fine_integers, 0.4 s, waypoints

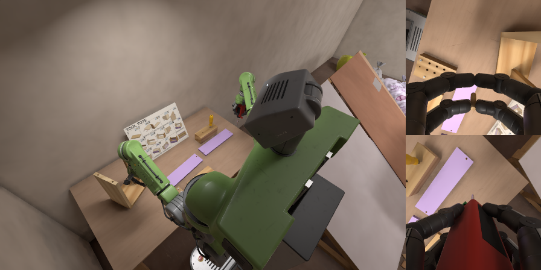R 465 -517 333, 1 -4 -100, -75 -66 2, 21, tips 19 -18 145, 18 19 146, -18 16 145, -18 -16 145. L 492 221 290, 0 0 -100, 92 40 0, 0, tips 19 7 130, 18 -5 130, -18 -9 131, -18 10 130. Base. Camera -35 359 1158, 47 -49 -74, -70 -71 3
46506,-51747,33316,28349,-12821,424,2057,1866,-1799,14540,1842,1858,14600,-1842,1619,14534,-1842,-1635,14534,49150,22112,29004,-17193,-26251,9,0,1851,735,12966,1842,-528,12977,-1842,-949,13068,-1842,998,13039,0,0,0

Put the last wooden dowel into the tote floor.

46531,-51667,33499,28347,-12821,423,600,1572,1607,12539,2742,-3042,11101,-1142,-3179,10534,-1042,3165,10634,54438,29885,34214,-15971,-27121,-12,0,1853,607,12877,1842,-235,12811,-1842,-419,12796,-1842,473,12771,0,-2,3
